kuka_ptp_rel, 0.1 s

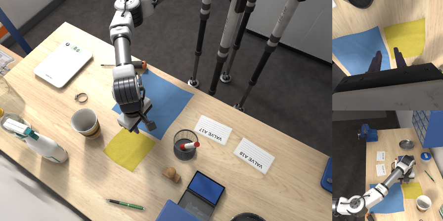R joints -27 94 -82 60 -88 98 -44, 585 553 92, -4 2 -100, 74 67 -1, 34. Torso joints 630. Camera 549 903 855, -7 -45 -89, -98 21 -3

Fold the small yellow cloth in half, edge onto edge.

PTP_REL {A1 0.07, A2 -0.47, A3 -0.44, A4 -0.02, A5 -0.37, A6 -0.41, A7 -0.22}
